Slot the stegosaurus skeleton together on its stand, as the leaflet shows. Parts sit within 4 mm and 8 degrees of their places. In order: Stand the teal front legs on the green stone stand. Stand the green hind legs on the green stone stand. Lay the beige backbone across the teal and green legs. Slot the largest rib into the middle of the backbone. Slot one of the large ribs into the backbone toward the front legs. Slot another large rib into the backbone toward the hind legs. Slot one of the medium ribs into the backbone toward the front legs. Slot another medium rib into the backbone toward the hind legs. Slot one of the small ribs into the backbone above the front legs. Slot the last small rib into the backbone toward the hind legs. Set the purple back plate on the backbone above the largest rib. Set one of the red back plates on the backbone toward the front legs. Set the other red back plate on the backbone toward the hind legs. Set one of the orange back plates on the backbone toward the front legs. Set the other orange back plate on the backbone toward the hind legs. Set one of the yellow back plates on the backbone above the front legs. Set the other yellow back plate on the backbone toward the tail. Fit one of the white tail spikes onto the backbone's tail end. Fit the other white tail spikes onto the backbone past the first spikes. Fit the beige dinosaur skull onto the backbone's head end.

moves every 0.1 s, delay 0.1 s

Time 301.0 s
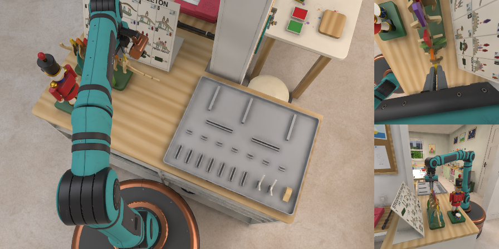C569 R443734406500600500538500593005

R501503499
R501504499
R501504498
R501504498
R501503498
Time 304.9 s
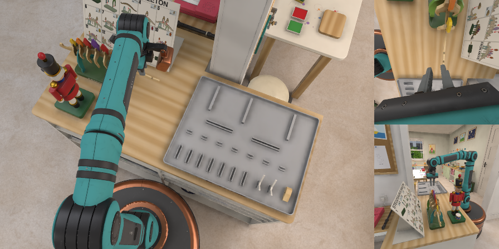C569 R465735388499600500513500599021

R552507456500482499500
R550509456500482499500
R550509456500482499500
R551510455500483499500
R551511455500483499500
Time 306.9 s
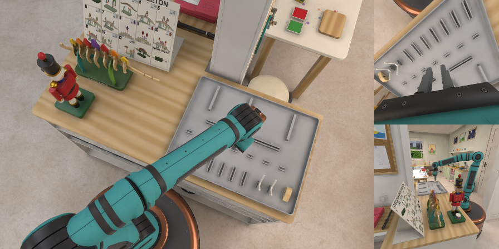C569 R545753323499600500428499569021

R551511456500482499500
R552511456500482499500
R551511457499483499500
R548513459499484499500
R542517462499485499500
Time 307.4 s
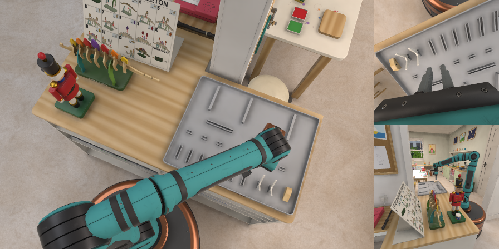C569 R565757307499600501413499550021

R531526472499489499500
R519535482499493499500
R509540491
R504540495
R501534497500499500500
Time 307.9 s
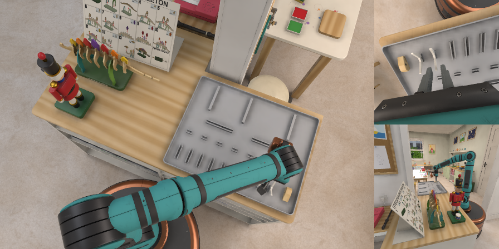C569 R575769298500600500408500539021

R500528498
R499521499
R499514499
R499508500
hold
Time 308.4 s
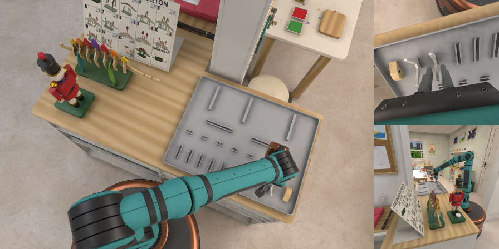C569 R575779298500600500408500539021

hold
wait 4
R497498500
hold
hold
hold
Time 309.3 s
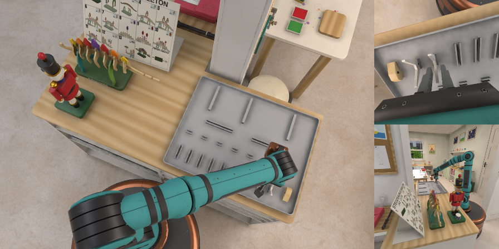C569 R575780298500600500408500539021

hold
R499499500500500500479
hold
hold
hold
hold
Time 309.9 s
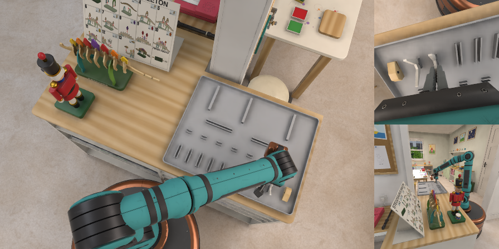C569 R575780298500600500408500539006

hold
hold
R499491499
R498483499
R496473502
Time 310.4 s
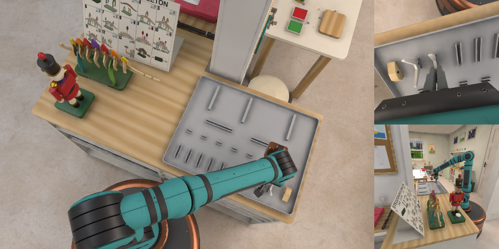C569 R575779298499600500408500539005

R492468507
R482469517
R471474528
R462479537
R457482542
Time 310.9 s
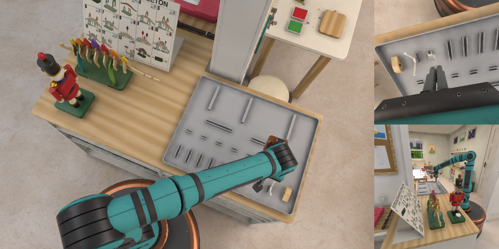C569 R571769302500600499408500539005

R456483544
R456484545
R456484546
R456485546501500500500
R454485546
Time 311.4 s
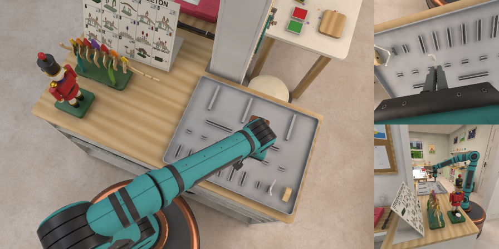C569 R554763319500600499408500539005

R453486545
R453485544
R453483544
R453483543
R453484543
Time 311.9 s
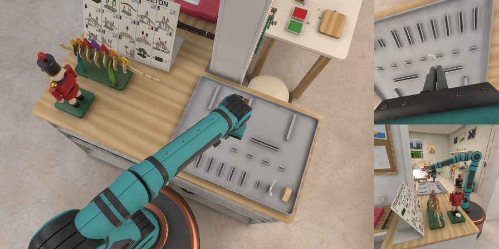C569 R537757336501600499408501539005

R454485543
R455485544
R455485544
R455485544
R454485544
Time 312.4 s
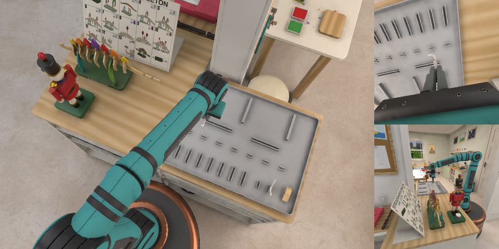C569 R519752353501600499408501539005

R453485544501499501500
R453486545
R453487546
R452490545
R451492544
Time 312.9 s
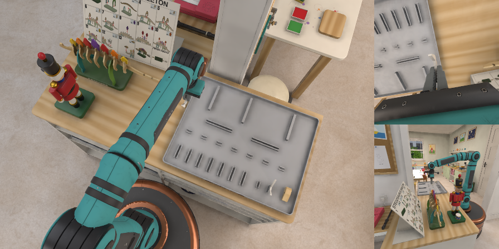C569 R502746370500600500407500538005

R450494542
R450495542
R450495541
R451495541
R452495540
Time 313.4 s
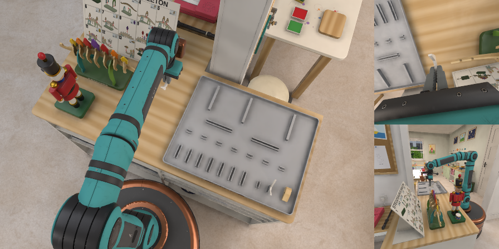C569 R483744386500600500407500538005

R454496539
R461501533
R470506525
R482512515
R491515508
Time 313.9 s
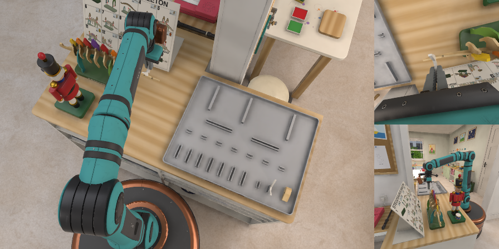C569 R466744400500600500407500538005

R496513503500500500500
hold
hold
hold
hold
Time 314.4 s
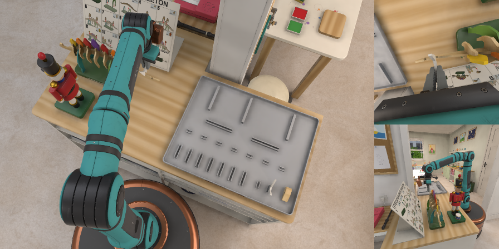C569 R464748402500600500407500538005

hold
hold
R501499498
R502499498
hold
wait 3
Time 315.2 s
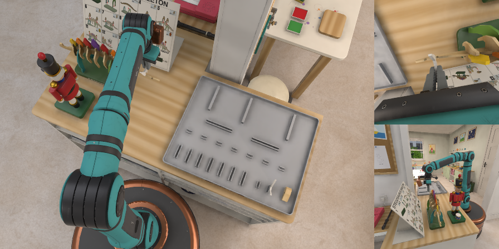C569 R464748402500600500407500538005

R499499499
R497500500
R496501501
R497502500
R498503500
R499503499
R499504499
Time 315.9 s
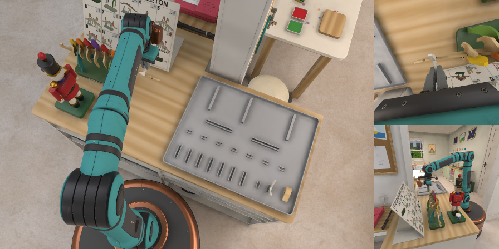C569 R463749402500600500407500538005

R500504499
R500504499
R500504499
R500504499
R500504499
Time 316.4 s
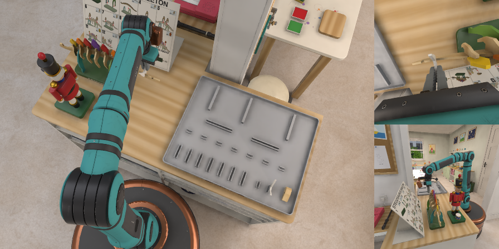C569 R463751402500600500407500538005

R500504499
R501503499
R501503499
R501502499
R500502499
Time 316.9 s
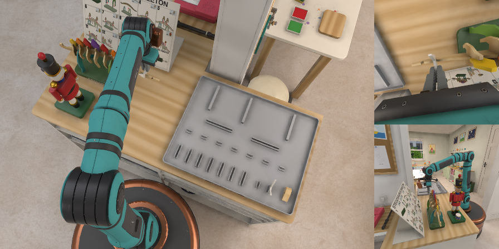C569 R463753402500600500407500538005

R500502499
hold
R501500499
hold
hold
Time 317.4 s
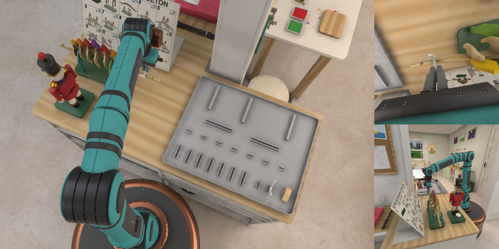C569 R463754402500600500407500538005

hold
R500499499
R500500499
hold
R500500499500500500514
R500499499500500500511
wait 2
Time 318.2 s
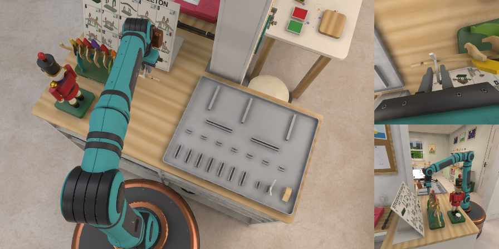C569 R463755403500600500407500538016

hold
hold
R500490499
R500481498
R502470497
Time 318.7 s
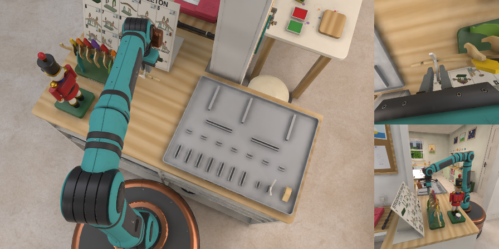C569 R463754403500600500407500538016

R505464494500500500504
R514467485
R524474476
R534485465
R542493459
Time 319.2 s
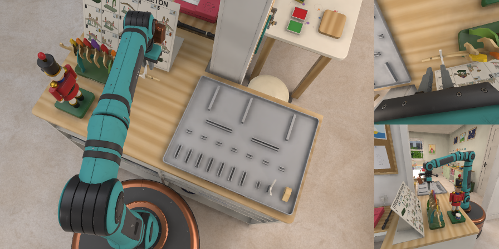C569 R468742398500600500407500538020

R546499455
R548501454500500500505
R548503454
R549504454500500500497
R550506454
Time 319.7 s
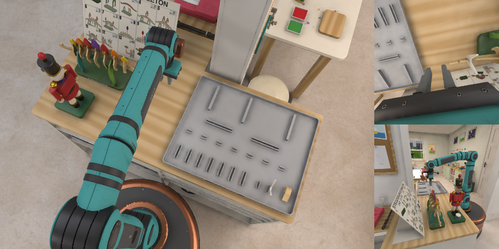C569 R485742382499600500407499538025

R551507453500500499500
R552508452
R552508452
R551508452
R550508453
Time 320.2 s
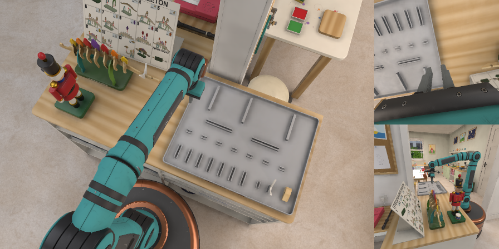C569 R505745364499600500407499538023

R549508453
R549508454
R549507454
R549507455
R549507455
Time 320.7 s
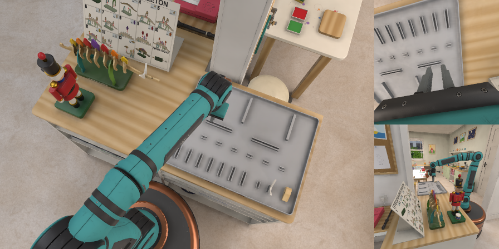C569 R524749347499600500407499538023

R550508456
R550509456
R550509455
R550509455
R549509454
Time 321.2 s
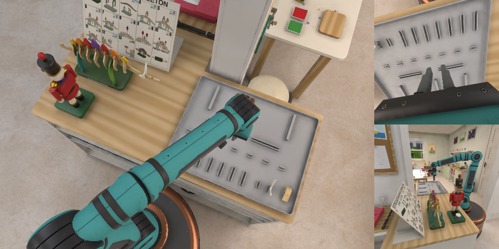C569 R544752330499600500407499538023

R550508454
R551508454
R552507453
R553508453
R552508452
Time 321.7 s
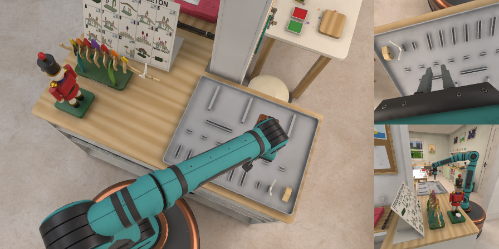C569 R563756313499600500407499538023

R550509453
R547510456
R542514460
R531525470
R519535480
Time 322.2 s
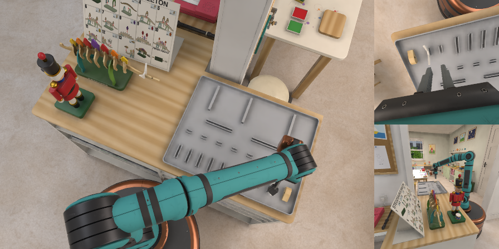C569 R582760297499600500407499538023

R509540490
R503539496
R501534499
R499528500
R499521500
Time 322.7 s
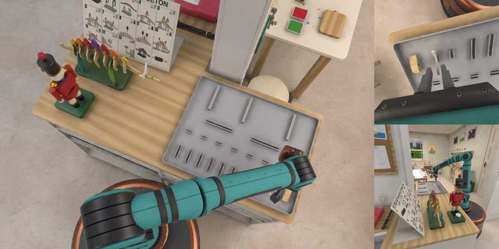C569 R586774293500600500407500538023

R499514499
R499508499
hold
hold
hold
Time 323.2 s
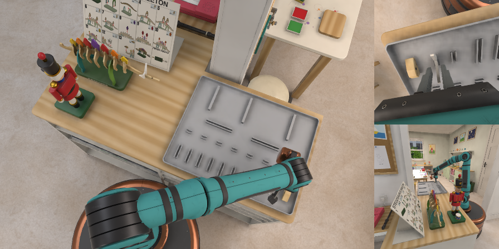C569 R585780293500600500407500538023

R499499500
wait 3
R498498500
hold
hold
R498499500
hold
hold
R499499499500500500478
hold
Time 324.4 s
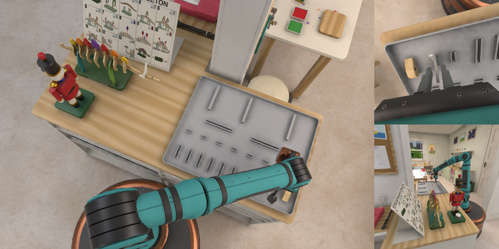C569 R585780293500600500407500538023

hold
R499498500
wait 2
R499491499
R498484500
R496474502
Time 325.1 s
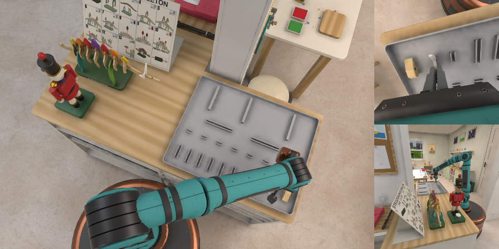C569 R585779293500600500407500538005

R492469506
R482470517
R471475528
R462480537
R457483541
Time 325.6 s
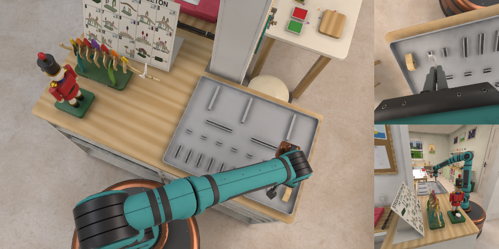C569 R581769297500600500407500538005

R455484543
R453484543
R452484544
R452485544
R452486544
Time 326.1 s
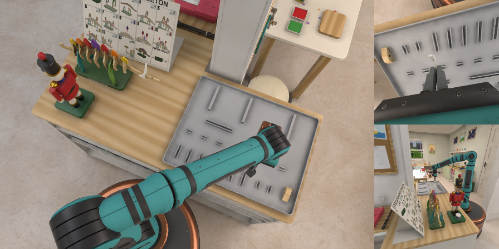C569 R564764313500600499407501538005

R452486545
R452486545
R452485546
R453484546
R453484546
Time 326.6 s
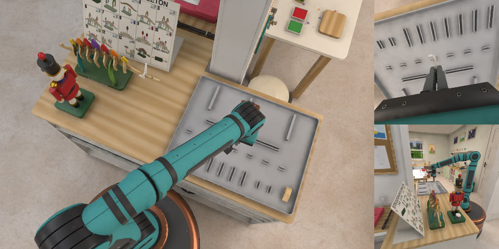C569 R546758331500600499407501538005

R453485546
R453486545
R453487545
R453488545
R453487545
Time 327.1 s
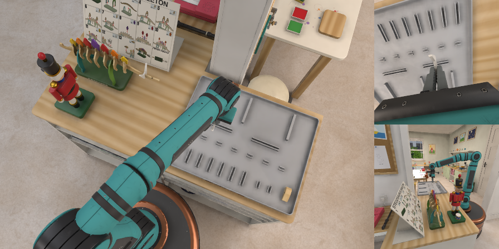C569 R528753348501600499407501538005

R454486545
R454487545
R454487546
R453488545
R452489543
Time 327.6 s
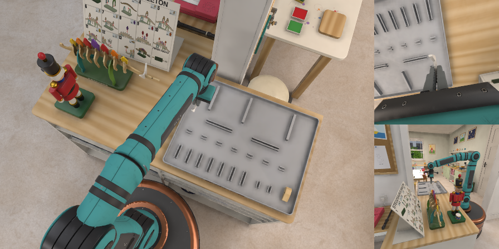C569 R511748365501600499407501538005

R451491542
R450493541
R449493542
R449494542
R449495543
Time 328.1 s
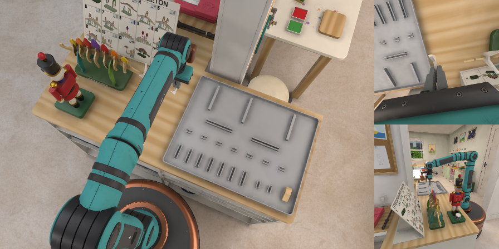C569 R492745382501600499407501538005

R451496540
R459501534
R469507525
R480512516
R489516508
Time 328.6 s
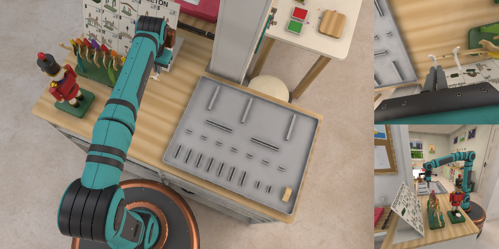C569 R475745396500600499407501538005

R495512503
R498507500
hold
hold
hold
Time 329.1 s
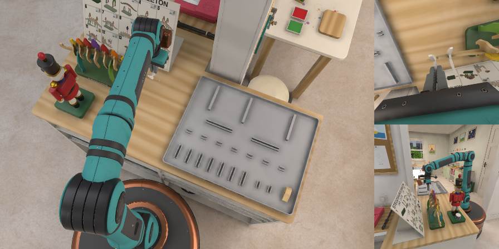C569 R472749398500600500407500538005

hold
hold
hold
R501499498
R502499498
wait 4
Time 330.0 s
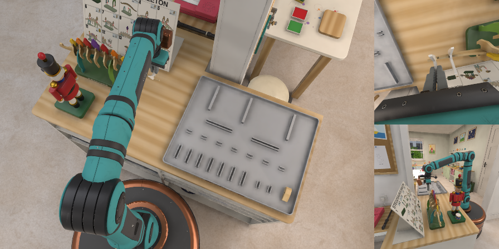C569 R472749398500600500407500538005

R499499500
R497500501
R495501502
R495501502
R496502501
R498503500
R499504499
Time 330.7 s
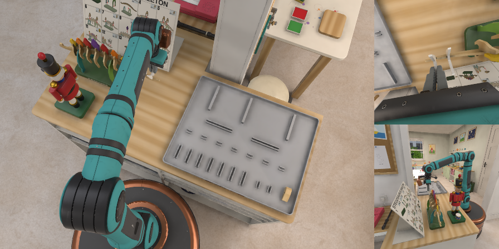C569 R471750399500600500407500538005

R500504499
R500504499
R500505499
R500505499
R500505499
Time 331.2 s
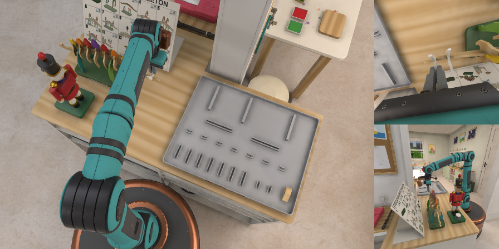C569 R471752399500600500407500538005

R500504500
R500504500
R500504499
R500504499
R500503499
